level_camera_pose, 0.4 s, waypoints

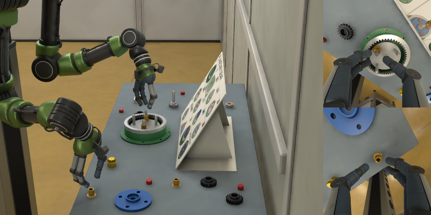R -222 792 1338, 0 100 0, -63 0 -78, 35, tips 0 -27 146, 12 26 147, -12 25 147. L -71 747 1783, 0 100 -1, 58 0 -81, 24, tips 0 21 145, 12 -20 147, -12 -20 146. Base. Camera 852, -1 39 92, 100 2 0
R444698584500600500437500422035t500500500i500500500m500500500 L482687696500600499558500419024t500500500i500500500m500500500 B500500500

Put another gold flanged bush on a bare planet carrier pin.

R445698584500600500437500422035i500499500m500499500 L488683708500600500560500420029t500504500i500496500m500496500
